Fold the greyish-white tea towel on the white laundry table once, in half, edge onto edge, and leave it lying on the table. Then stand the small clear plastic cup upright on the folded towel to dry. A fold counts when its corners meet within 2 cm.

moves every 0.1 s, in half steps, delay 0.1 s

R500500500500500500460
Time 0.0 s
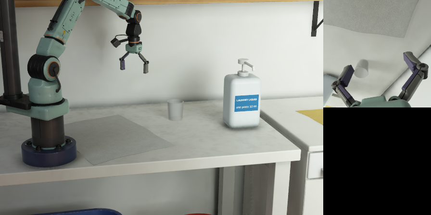C517 R474620733500600500416500554092e437540685

R502512487500504500460
R504532466500510500460
R509560435500520500460
R513588406500528500463
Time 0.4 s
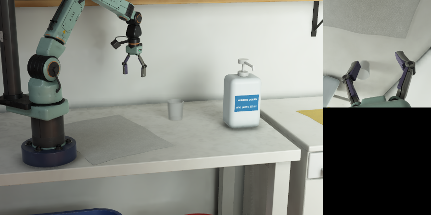C517 R474622731500600500417500556061e437540685

R515606386500534500500
R514618373500538500500
R515620368500540500500
R515620368500540500500
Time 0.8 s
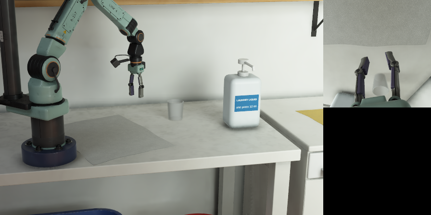C517 R477637715500600500428500569034e440539682

R513612384500536500500
R510598407500530500500
R506582436500520500500
R503568461
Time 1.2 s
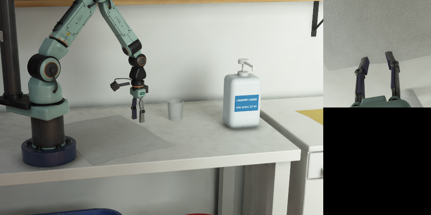C517 R479653698500600500441500581034e448544681

R502560477
R501554488
R502544494
hold
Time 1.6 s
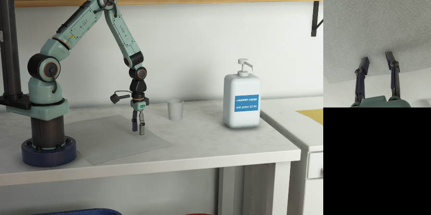C517 R479663695500600500444500583034e454550683

hold
hold
hold
R502504497500504500500
R513504482500516500500
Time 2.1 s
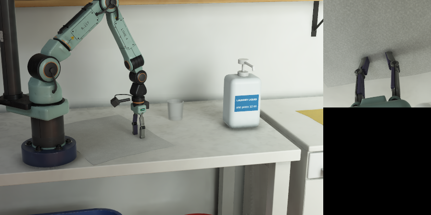C517 R479665694500600500444500583035e455552684

R527504463500532500500
R543504440500542500500
R552504427500548500500
R554504423500544500497
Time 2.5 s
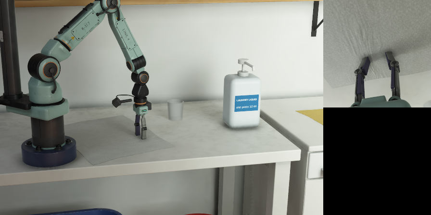C517 R482665691500600501454500589034e457552682

R551504428499538502509
R538504446497528500500
hold
hold
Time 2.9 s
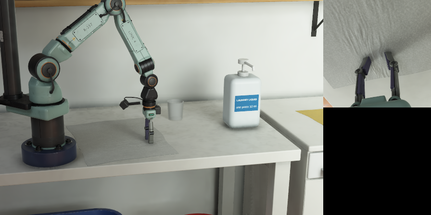C517 R490665681500600501473499596033e462553676

R503504492
hold
hold
hold
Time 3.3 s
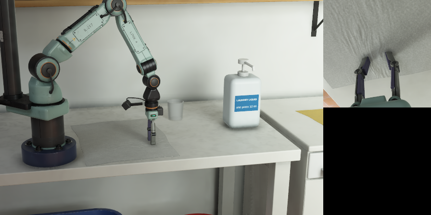C517 R491665679500600500476500597034e462553675

hold
R505504479500504500500
R510504458500508500500
R516504443500514500500
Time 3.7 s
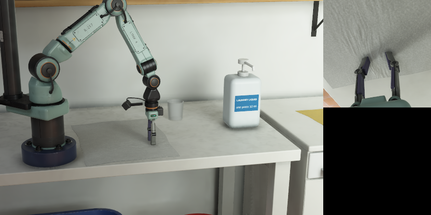C517 R491665678500600500477500597034e462553675

R516504440499518502500
R512504455
R506500470499510502510
R505484479
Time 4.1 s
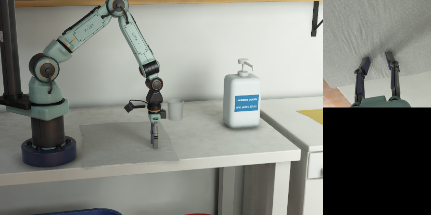C517 R494665670500600501484499599034e464553671

R507466476502502501500
R518458454513500502500
R531466426525498503500
R541482401534496504500
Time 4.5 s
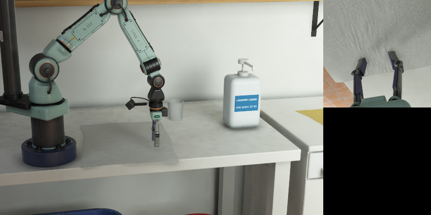C517 R495661666499600503485497599045e464551668

R547492386538496505500
R547498382540496506500
R546500380538496505500
R540502396534498504500
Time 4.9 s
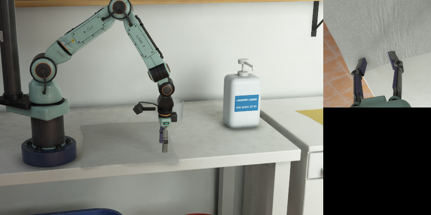C517 R502659650496598522484478596045e469553653

R531502414527498504500
R521502443
hold
hold
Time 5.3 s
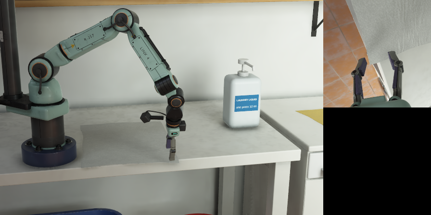C517 R506659638494594535483465592045e473560637

hold
hold
hold
R497514508500502500500
R495528514500504500500
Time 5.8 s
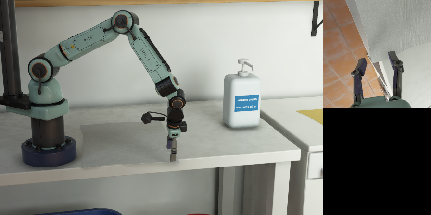C517 R507659637493593535483464592045e474561636

R493542520
R495546521
R496534517500502500500
R496518512
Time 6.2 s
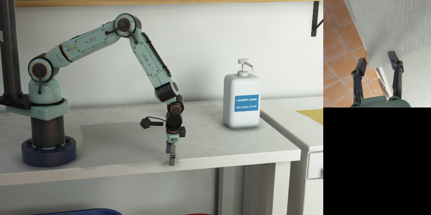C517 R506665640494593535485464592045e475563636

R497498510
R497486510
R499478512
R499476512
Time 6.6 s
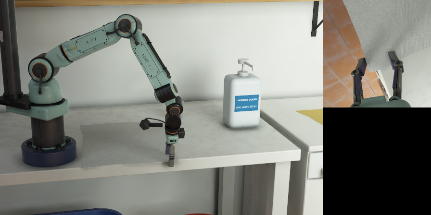C517 R506665641494593535485464592045e476564637

R500478507
R500484503500500500460
R501488498500500500460
R501488496500500500460
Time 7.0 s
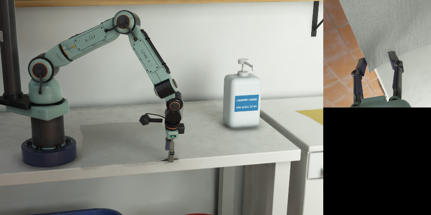C517 R506662642494593535485464592042e474561638

R500492493500500500464
R500496493
hold
R501500496
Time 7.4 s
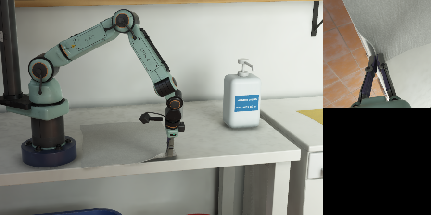C517 R506661641494593535485464592002e474561638

hold
hold
hold
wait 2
R497492518487496498500
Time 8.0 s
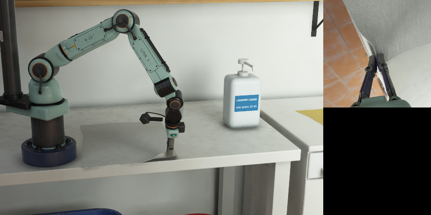C517 R506661641494593535485464592002e474561638

R495486535472492495500
R492478553457490491500
R490474562451488490500
R488472572455490490500
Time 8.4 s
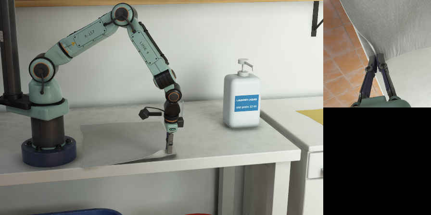C517 R505659646495597523482477596002e472557645

R487472584463490491500
R486474593469490492500
R485476600473492493500
R484478606479496495500
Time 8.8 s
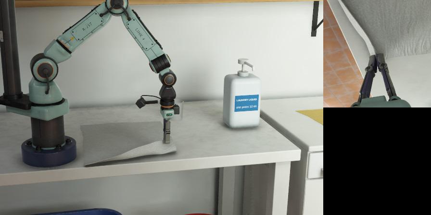C517 R503655658499600503476497597002e466551661

R483480613485502497500
R484482619491508499500
R484484623494512498500
R484486629496512499500
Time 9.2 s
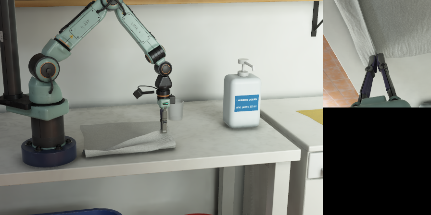C517 R501652674501600495477505597002e460548672

R484486633496512499500
R483486638497512500500
R484486640498512499500
R481488641498514499500
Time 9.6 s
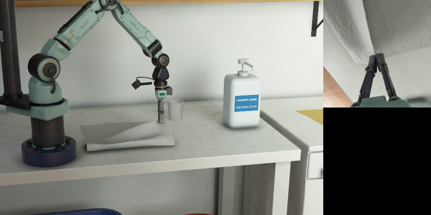C517 R499650694501600493483507598002e457549679

R481488641498514499500
R481490641497512500500
R483494638497512500500
R484512619497510500500
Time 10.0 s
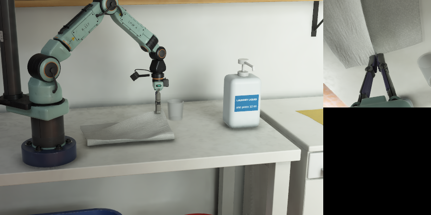C517 R496649714501600491489509599002e454553687

R486532596498508499500
R488552565498506499500
R490560545
R494548525
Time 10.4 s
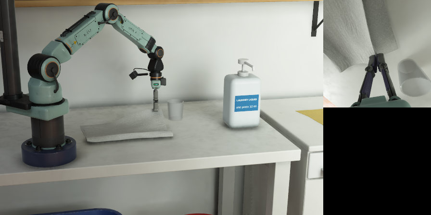C517 R494653728500599490494510599002e454562694

hold
hold
hold
R500502500
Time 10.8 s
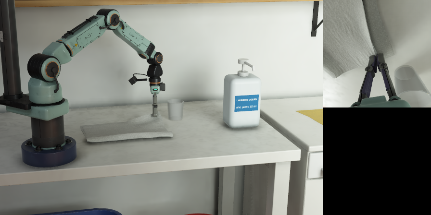C517 R493658731501599490494510599002e455567697

hold
R500502500
R499512504
R500522507500502500533
R500524507
R499516504
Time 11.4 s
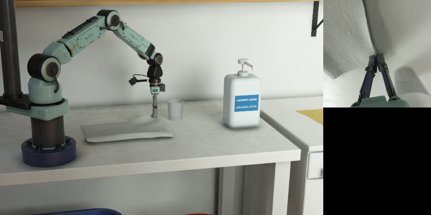C517 R493659731501599490494510599003e455568697

R499508502500500500500
hold
hold
R499498502
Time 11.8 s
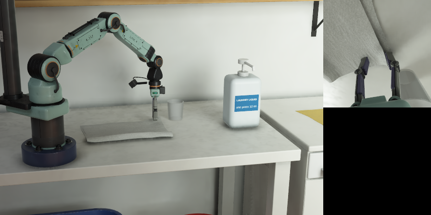C517 R493661732501599490495510599035e456570698

R499492504504500501500
R499480509512500501500
R499460509516500502500
R502440511518500498540
R516430519514496490540
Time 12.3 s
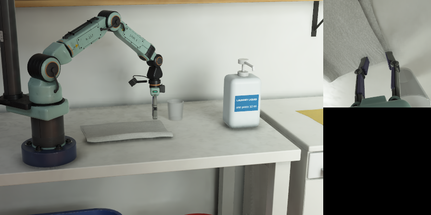C517 R493659733500600494494506600035e456567697

R532430530511492481540
R554426545506488467540
R569422554506486457539
R572424551506488457500
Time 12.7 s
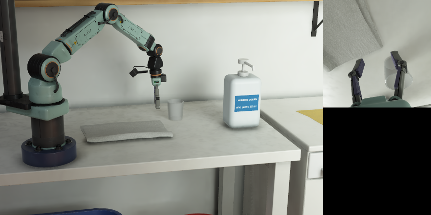C517 R496649736507600501492500600063e454562695

R563436540504490463500
R544458524503494475500
hold
hold
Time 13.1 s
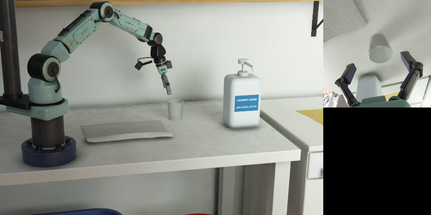C517 R506639743526596504486500599085e450561698

hold
hold
hold
R504518501
R510536503
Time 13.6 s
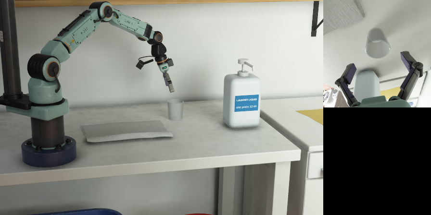C517 R507638743529596504486500599085e449561698

R518556503
R519564504
R521568505
R521568505
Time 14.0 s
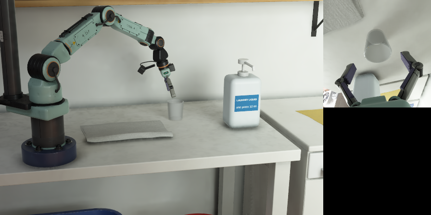C517 R509644744529596504486500599085e452565699

R519564504
R518558503
R513542502
hold
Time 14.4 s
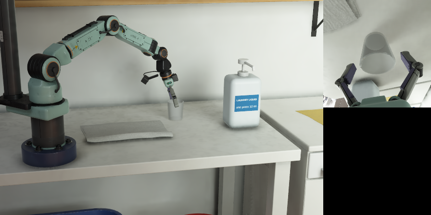C517 R512654744529596504486500599085e455574701

hold
R500504500500500500474
R500500500
hold
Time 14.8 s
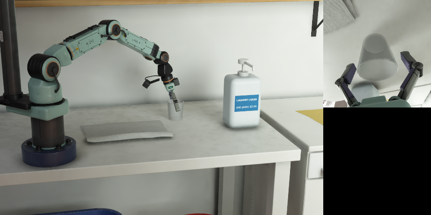C517 R513657745529596504486500599085e456576701

hold
hold
hold
R500498500
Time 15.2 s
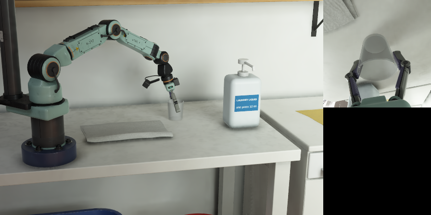C517 R513657745529596504486500599062e456576701

R497486498500500500496
R492472494
R489464492
R487464491
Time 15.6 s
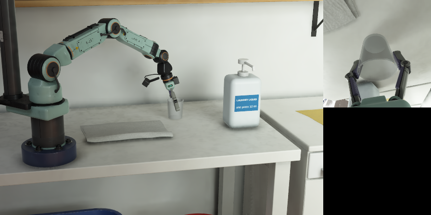C517 R513655744529596504486500599062e455575701

R490472493
hold
hold
hold
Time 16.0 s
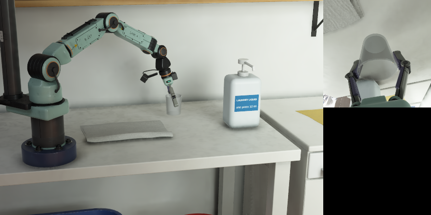C517 R511651743529596504486500599062e454570700

hold
hold
R476496485500510500500
R449494468500520500500
R412488445500534500500
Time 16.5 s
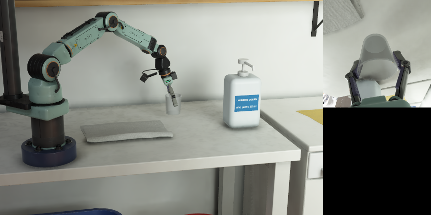C517 R510650742529596504487500599062e454569700

R386486426500542500500
R369486412500546500500
R361488406499542502500e434406465
R360490400499536502500
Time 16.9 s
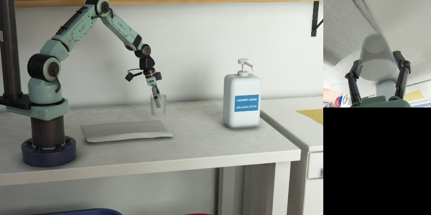C517 R494648732529596498507499600062e447557697

R361494399499528502500
R374502405499524502500
R391510415500518500500
R421522439
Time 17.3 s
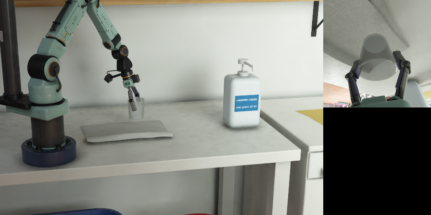C517 R474648718528596494522500597062e438545691

R449534459500508500500
R472544478
R485546490
R493536495
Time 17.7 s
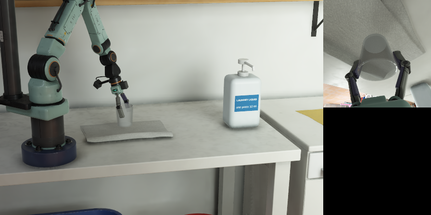C517 R466652712528596493527500596062e435543691

hold
hold
hold
hold
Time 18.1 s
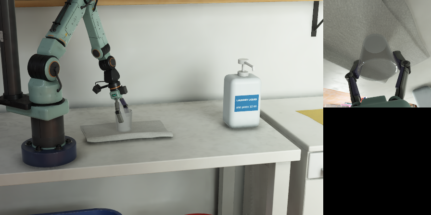C517 R466656711528596493527500596062e436546693

hold
R500500500500500500517
hold
hold
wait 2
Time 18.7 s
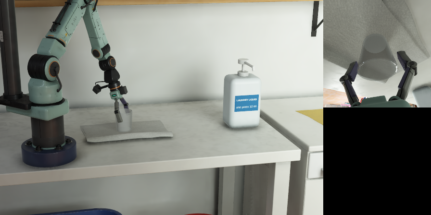C517 R466656711528596493527500596079e437546693

hold
R497488500
R490466503
R482438504
R474410509
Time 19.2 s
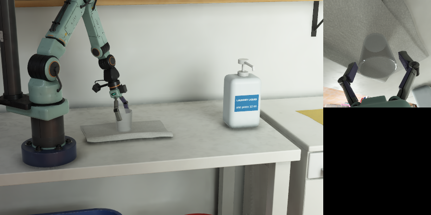C517 R465654711528596493527500596079e436545692

R470390508
R467382508
R467388508
R473404508
